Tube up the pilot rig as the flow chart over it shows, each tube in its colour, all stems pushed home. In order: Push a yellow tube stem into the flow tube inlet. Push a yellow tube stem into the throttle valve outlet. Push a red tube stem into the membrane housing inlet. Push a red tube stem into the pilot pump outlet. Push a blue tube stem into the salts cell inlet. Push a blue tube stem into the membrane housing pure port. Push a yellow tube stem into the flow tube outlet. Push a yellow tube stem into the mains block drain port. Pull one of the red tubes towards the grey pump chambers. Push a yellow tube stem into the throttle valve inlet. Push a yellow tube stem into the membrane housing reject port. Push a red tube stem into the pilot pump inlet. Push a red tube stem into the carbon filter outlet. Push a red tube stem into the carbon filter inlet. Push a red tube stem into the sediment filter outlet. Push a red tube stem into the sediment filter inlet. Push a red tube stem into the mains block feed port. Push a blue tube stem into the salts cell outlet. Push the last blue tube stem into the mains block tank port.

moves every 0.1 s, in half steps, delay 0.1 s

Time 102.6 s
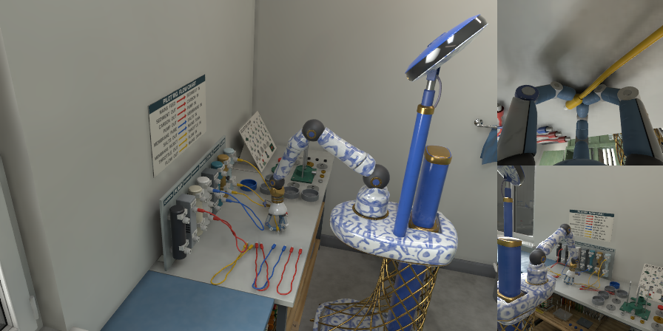C526 R545794679507598482598497521008t500484631i508506627m495507628e576661674

R500480500t500523483i478485479m521483477
R500458500i478486480m520484478
R502430499t500521485i481487483m518485482
R498408501501494502500t500519487i483488486m516486484
R491398499501466510500t500520486i481487484m517485482
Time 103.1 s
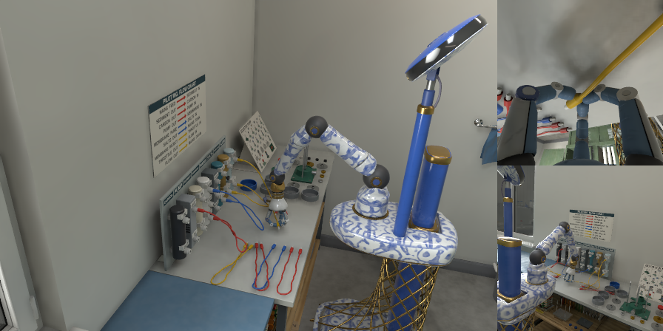C526 R545785679506598481598498521008t500484632i508506629m495508629e580654672

R485402498502436520500t500523483i479486480m520484478
R481426500506414525500t500525480i477485476m522483474e552452507
R479448498508400527500t500526478i476484474m523482472
R477462499511396528500
R477466499513396528500
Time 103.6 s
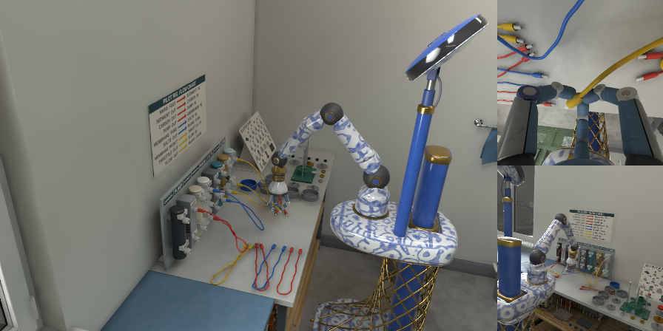C526 R541763678498599487567511574007t500485633i508506629m495508630e594640671

R476466497514396525500
R476466497518396524500
R477464499522396523500
R477464499525396522500
R476466497527398519500
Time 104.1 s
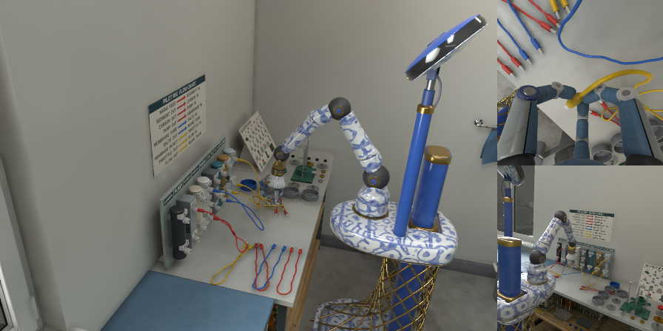C526 R534754678484599494474501596007t500485633i508506629m495508630e602635673

R476466497531398518500
R477464499534398517500
R479464498536398514500e524490509
R476466497539400511500e521492508
R477466499543400510500e518492503
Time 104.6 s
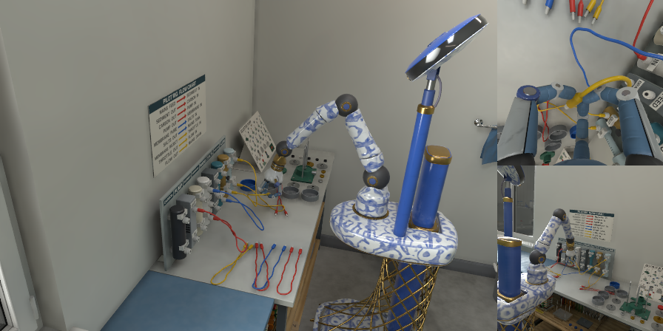C526 R527744677470595502409471531007t500485633i508506629m495508630e608631674

R476464497545402509500e517492501
R476464497547402509500
R476466497550404508500
R477470499554406505500
R466480500557408503500
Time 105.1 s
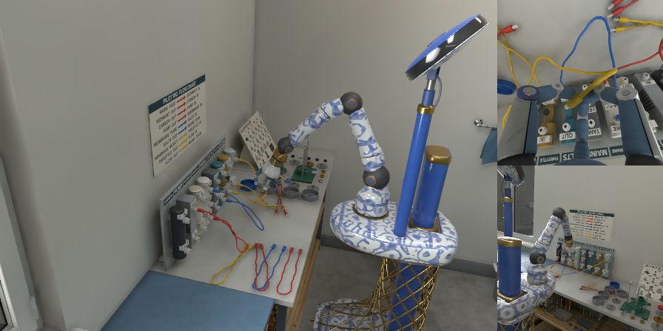C526 R521735677457590509428472436007t500484633i508506629m496508630e613629675

R456500505555412502500
R440542510542436500500
R428582518525462501500
R424604519513484502500
R431608521504496501500e404574502
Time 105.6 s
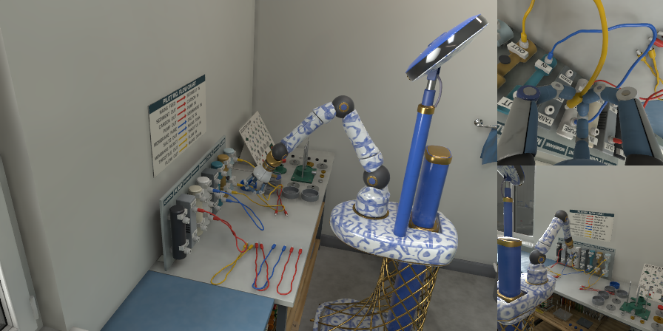C526 R507741679448585514486508401007t500484633i508506629m496508630e602636677

R439604519e413580503
R441598520e425580500
R446584516e439574498
R454572514e450568501
R464560513e461558502
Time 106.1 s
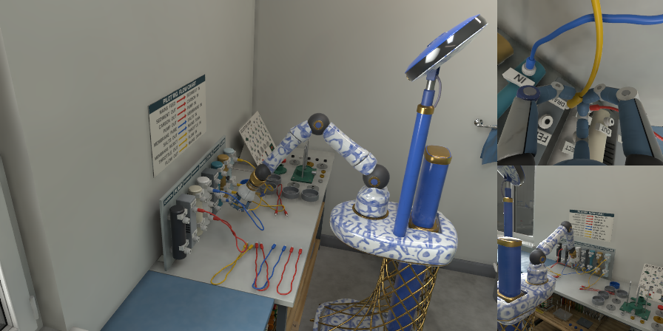C526 R490767683448585514489510401007t500484633i508506629m496508630e580656678

R472546511e471546501
R485526505e485526498
R494508502t500525480i476485476m521482475e494508495
Rt500522483i479487481m518484480e499500496
Rt500520485i481488484m516485483
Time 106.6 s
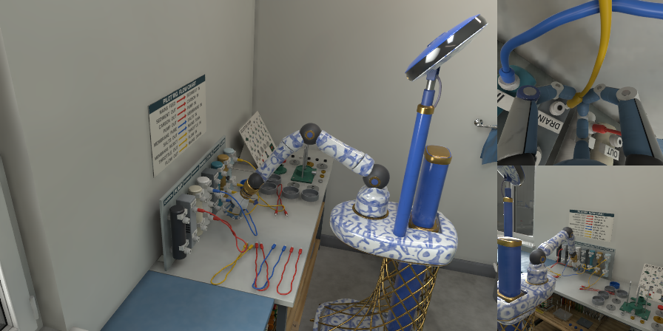C526 R484777685448584514489510401007t500484633i508506629m496508630e574667679

hold
hold
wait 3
R495498504494510502500
R487496506489518503500
R483496507
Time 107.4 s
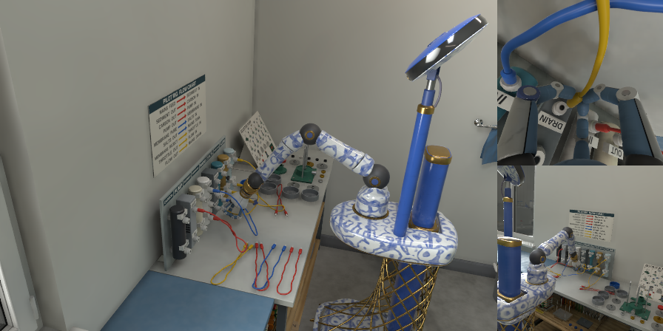C526 R483777685448584515484507402007t500484634i508506630m496508630e574667679

R485496505496504501500
R487500504
R489500503
R492496502
R492490502t500522484i480487482m518485481
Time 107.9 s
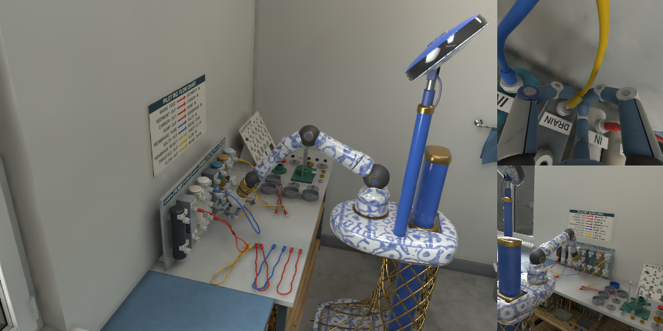C526 R480777686448584514480504402007t500484634i508506630m496508630e573670682

R490484503498504499500t500524481i478486478m520483477
R488482502493510498500t500526478i475485474m521482473
R480484502491512497500t500527477i474484473m522482471
R473490502493510496500
R472496504495506497500
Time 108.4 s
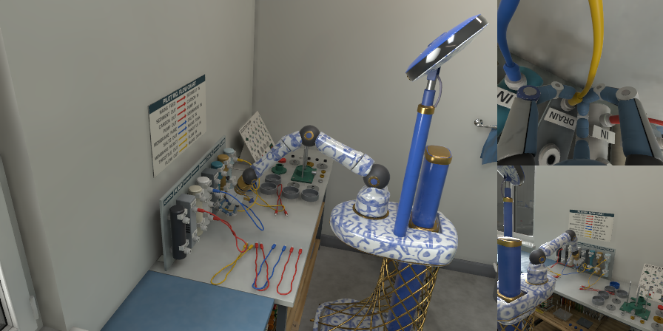C526 R478774687452587513473500404007t500484634i509506630m497507630e574671685

R470496505
R474498504
R480496502
hold
hold
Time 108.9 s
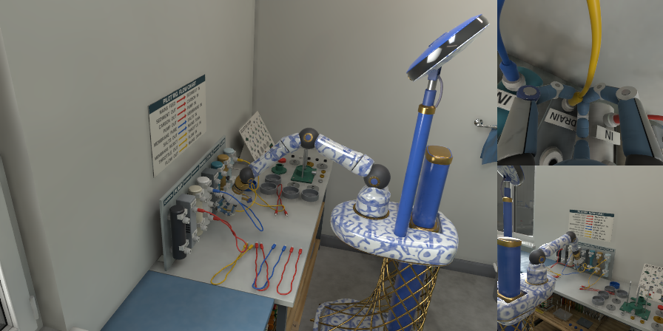C526 R476774687453587513471499404007t500484634i509505629m497507630e573675686

hold
hold
R493496498t500525480i476486477m520485476
R505496494t500514489i488493490m508492489
R508490493t500499497i504502500m491502500
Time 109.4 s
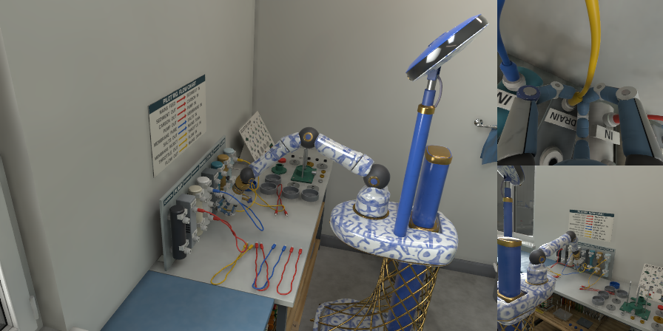C526 R477774687452587513471499404007t500484634i509505630m497507630e573674686

R510484493t500494500i511506503m485506503
R517470493t500494499i513506504m483506503
R522458491t500495499i510505503m486503503
R527452492t500498499i504502501m494500501e526456503
R529446491t500500499m499499500e532452503
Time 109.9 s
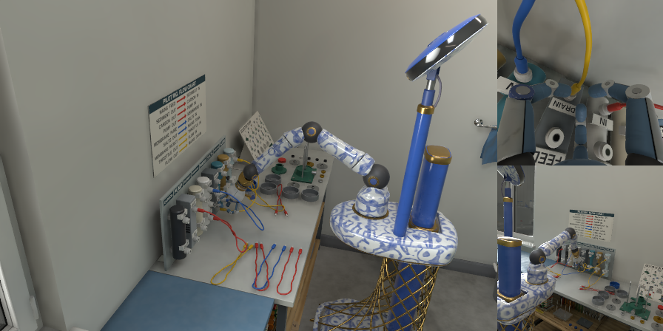C526 R481768685452587513472499404031t500477633i520511633m479512633e576667685

R535436491i499500500e538444501
R542426487t500501500e548436498
R550410487m501500500e560428497
R558396484e572424495
R564390483499502498500e579426493
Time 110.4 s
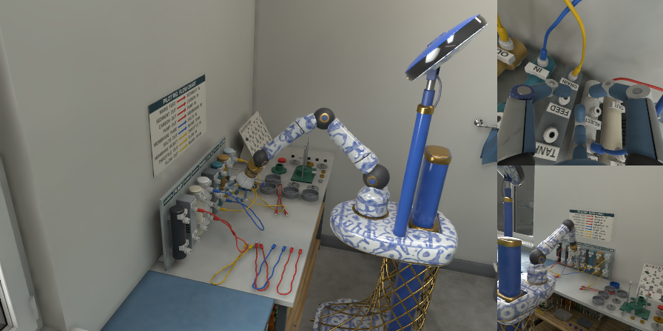C526 R492747682452587513471499404030t500477633i519512633m480512633e588650685

R567396480496504495500
R575428471490512486500
R583468464483520478500
R585522462481524472500
R581568463481528470500
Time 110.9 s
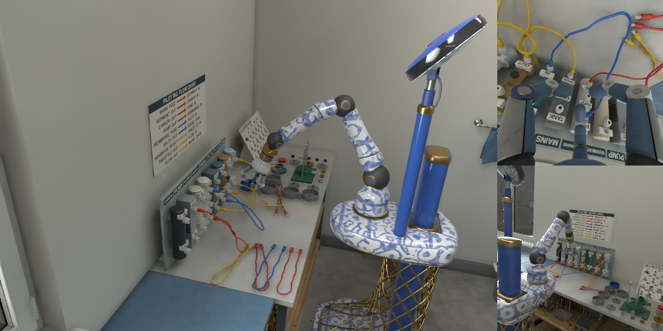C526 R512729675462592511461494408030t500477633i519512633m480512633e607635681

R576590462480530468500
R574594463482530470500
R574590463487528471500
R567582467489526472500
R553564475491520478500
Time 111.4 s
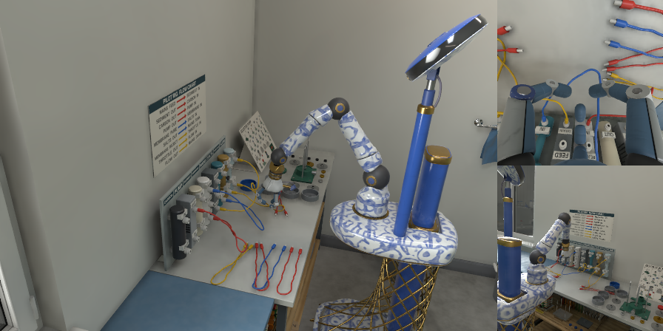C526 R534753665490599503436496423030t500477633i519512633m480512633e601638681

R537542483493514485500
R520522492e488512510
R505506496499502496500
hold
hold
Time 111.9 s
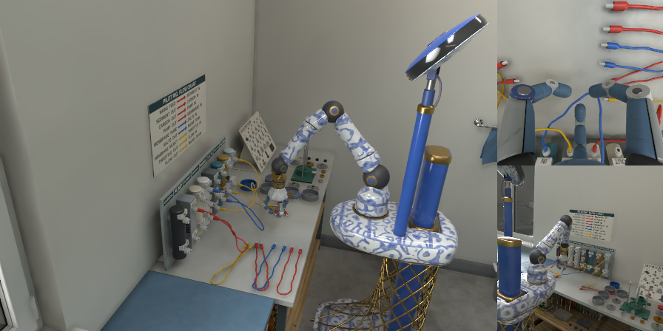C526 R541761662500600500429500429030t500477633i519512633m480512633e596642683

hold
B500503500
B500509500
B500516500
B500522501
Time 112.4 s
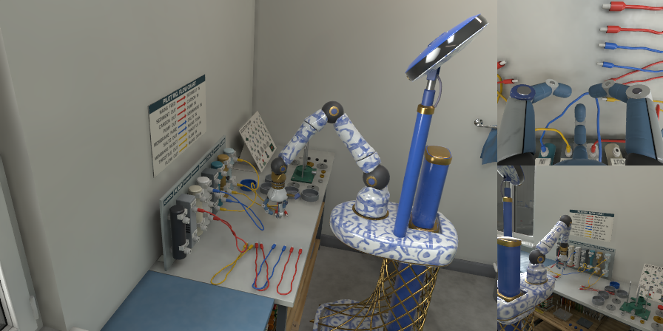C526 R540761659500600499429499429030t500477633i519512633m480512633e596642682

B499528501
B499534500
B499538500
R500500500 B499543501
B499546501
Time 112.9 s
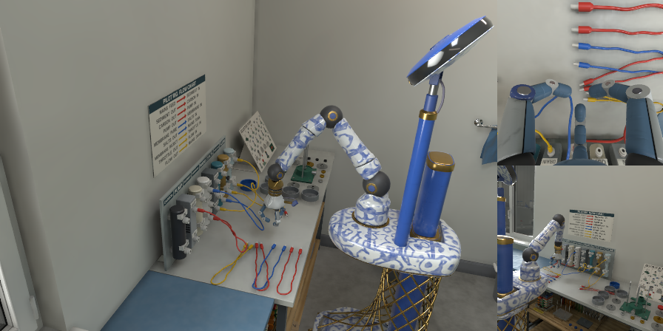C526 R535761642500600500430500429030t500477633i519512633m480512633e592642666

B499549501
B499552501
B499555501
B499555501
B499554501
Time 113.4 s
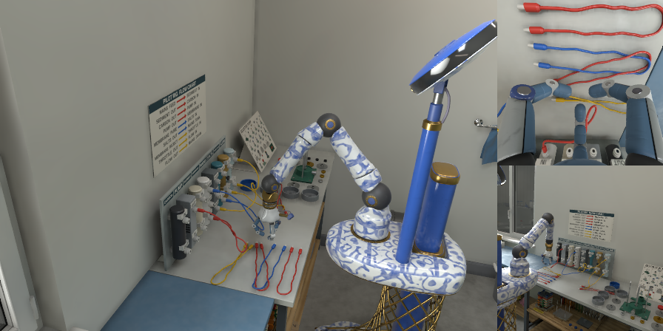C526 R528761615500600500430500429030t500477633i519512633m480512633e585642640

B499553501
B499551501
B500550501
B500546501
B499543500
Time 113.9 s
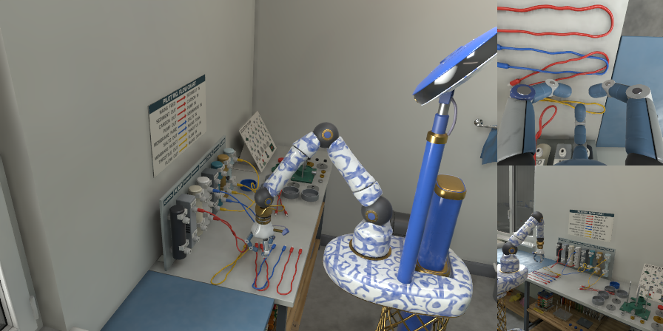C526 R521761588500600500430500429030t500477633i519512633m480512633e577642612

B499538500
B499533501
B500527501
B500522500
B500515500
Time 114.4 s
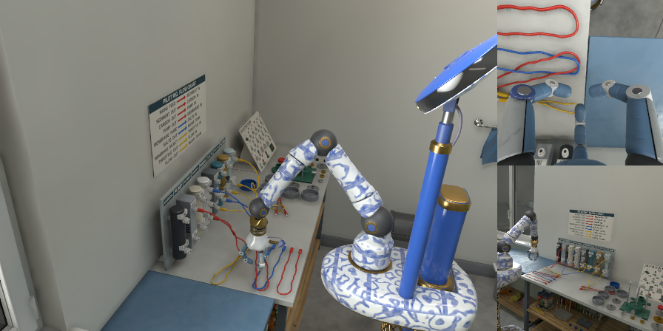C526 R517761570500600500430500428030t500477633i519512633m480512633e573642593

B499508500
hold
hold
hold
hold
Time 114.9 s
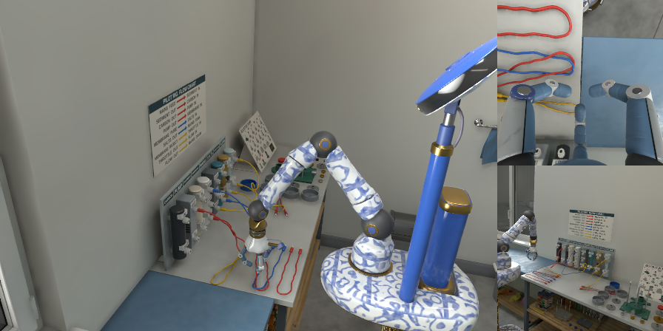C526 R516761567500600500430500428030t500477633i519512633m480512633e572642589

hold
R500514506
R500532515
R501554523500502500500
R499572525
R500582519
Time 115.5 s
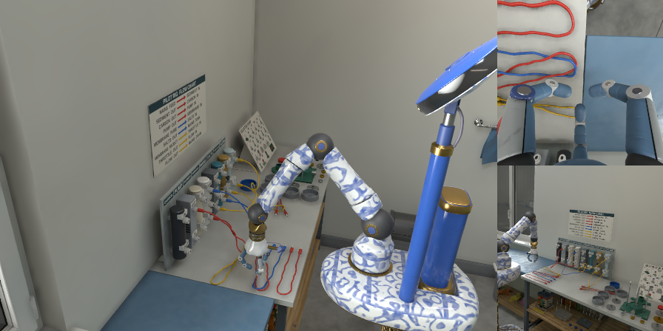C526 R516768570500600500430500429029t500477633i519512633m480512633e568646590

R499584511
R499566504
R500542500
R502522499
hold
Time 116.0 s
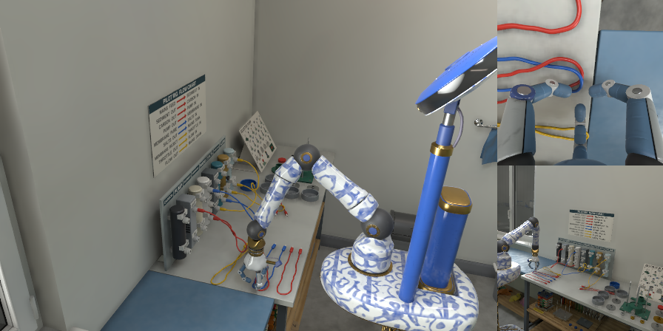C526 R516786573500600500430500429029t500477633i519512633m480512633e559656591

hold
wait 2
Rt500502500i498498500m503498500
R498502499t500502499i496497498m504498498
R496506499t500509495i488493492m512493492
R496508499t500501499i498499499m502499499
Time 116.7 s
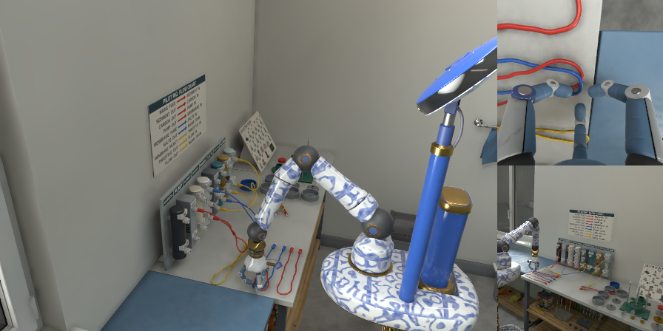C526 R516788572500600500430500429026t500479632i518510632m482510633e558657591

R498508499t500506498i492496496m508495496
R497508497t500497503i505503504m495503504
R495508497502500499500
R496508499
R498508499
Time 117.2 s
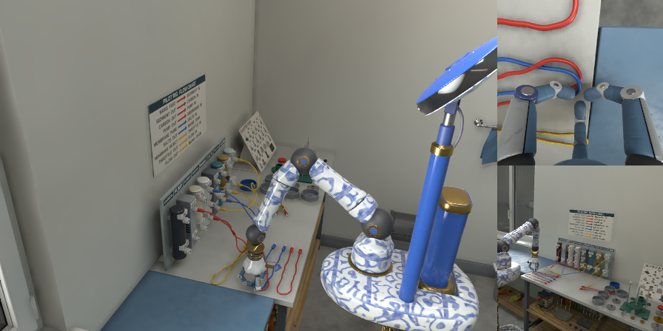C526 R515790572500600500430500429018t500482632i514508631m486508631e556659590

R498508499
R500510500
R500512500
R500510500
R500500500
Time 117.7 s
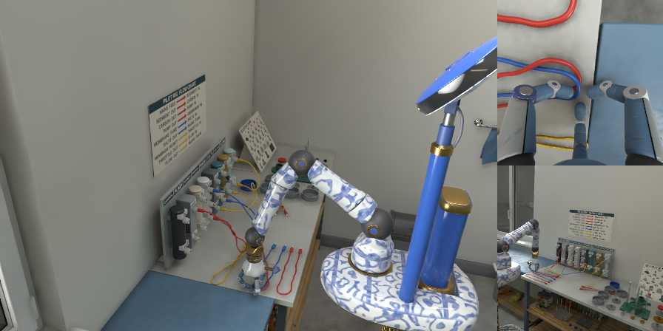C526 R515793572500600501430501429023t500481632i516510632m483510632e555661589

hold
Rt500500501
hold
Rt500500501
hold
Rt500501501m501499501
Rt500505500i496498500m504498500
